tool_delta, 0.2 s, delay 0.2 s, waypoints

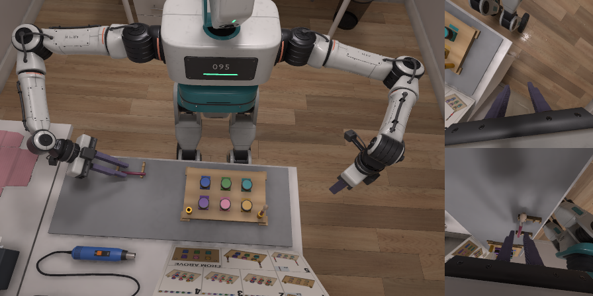R -298 934 358, 71 71 -4, 5 0 100, 25. L 418 860 293, 0 100 0, 79 0 62, 49. Base. Camera 989, 4 90 43, 100 -5 0

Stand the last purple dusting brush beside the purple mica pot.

R504501504500500500500 L501499500500500501500 B500500500
